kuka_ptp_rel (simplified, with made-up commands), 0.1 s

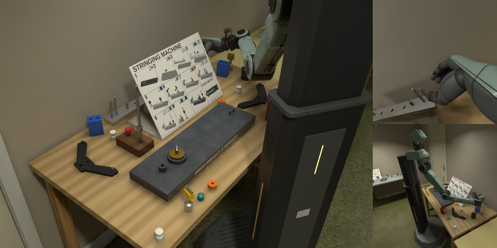R joints 15 30 61 69 -80 -14, 705 93 112, -22 85 -47, 96 27 4, 36, tips 19 29 149, 31 84 150, 8 84 150, -13 48 80. Torso joints 605. Base. Camera -815 604 895, 77 -25 -59, -31 -95 1

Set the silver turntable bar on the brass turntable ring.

PTP_REL {A1 -0.18, A2 -0.17, A3 0.06, A4 0.01, A5 0.20, A6 -0.04}
